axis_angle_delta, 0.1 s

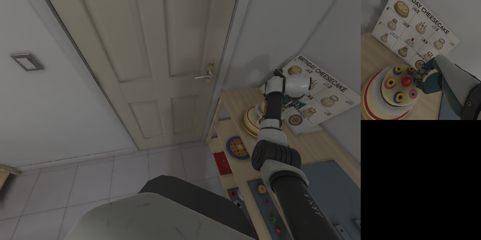R 683 -297 189, 8 1 -100, 65 -76 4, 6, tips 15 35 124, 24 53 125, 6 60 125, -10 43 56, -22 42 51. Base. Camera 62 24 695, 55 22 -80, 37 -93 0

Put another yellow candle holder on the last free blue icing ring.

position: 0.0 0.0 0.0; rotation: -0.44 -0.85 0.28 0.1; gripper: 0.0; thumb: 0.0 1.1 -0.3; index: -0.1 -0.2 -0.1; middle: 0.0 -0.9 -0.4; ring: -0.1 0.0 0.0; little: 0.1 0.0 0.1
base: 0.0 0.0 0.0
